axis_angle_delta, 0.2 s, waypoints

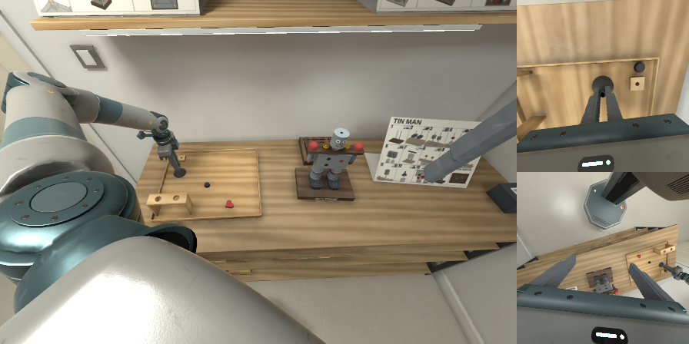R 410 -106 1360, -4 19 -98, -26 95 19, 128. L 392 732 845, 0 0 -100, 71 70 0, 13. Base. Head 36 51. Camera 116 48 1582, 51 37 -78, 59 -81 0

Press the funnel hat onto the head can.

right position: 0.0 0.0 0.0
left position: 0.0 0.0 0.0; rotation: 0.58 -0.80 -0.14 0.1; gripper: 0.7
base: 0.0 0.0 0.0
